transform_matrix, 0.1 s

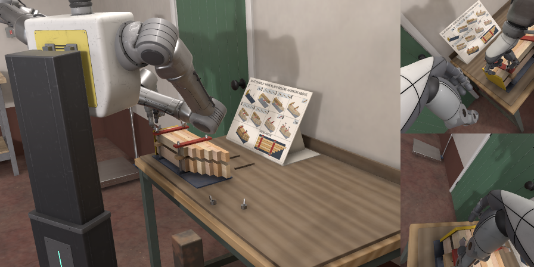R 511 162 161, 0 -1 -100, 92 40 0, 34, tips 14 17 125, 16 87 128, 7 47 79, -11 44 70. L 522 339 315, -7 -7 -100, -66 75 0, 40, tips 14 -23 135, 24 -79 136, 6 -79 135, -11 -79 132. Base. Camera -938 -1058 716, 78 54 -31, 54 -84 -8
right matrix: -0.403 0.915 0.000 0.511 0.915 0.403 -0.008 0.162 -0.007 -0.003 -1.000 0.161; gripper: 0.034; thumb: 0.014 0.017 0.125; index: 0.016 0.087 0.128; middle: 0.007 0.047 0.079; ring: -0.011 0.044 0.070
left matrix: -0.751 -0.656 -0.074 0.522 -0.653 0.755 -0.067 0.339 0.100 -0.002 -0.995 0.315; gripper: 0.040; thumb: 0.014 -0.023 0.135; index: 0.024 -0.079 0.136; middle: 0.006 -0.079 0.135; ring: -0.011 -0.079 0.132
base: 0.000 0.000 0.000

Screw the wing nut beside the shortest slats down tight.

right matrix: -0.512 0.859 0.004 0.528 0.859 0.512 -0.001 0.183 -0.002 0.003 -1.000 0.161; gripper: 0.048; thumb: 0.011 0.005 0.134; index: 0.016 0.096 0.135; middle: 0.007 0.047 0.080; ring: -0.011 0.044 0.071
left matrix: -0.751 -0.656 -0.074 0.522 -0.653 0.755 -0.066 0.339 0.099 -0.002 -0.995 0.314; thumb: 0.014 -0.022 0.134; middle: 0.006 -0.078 0.135
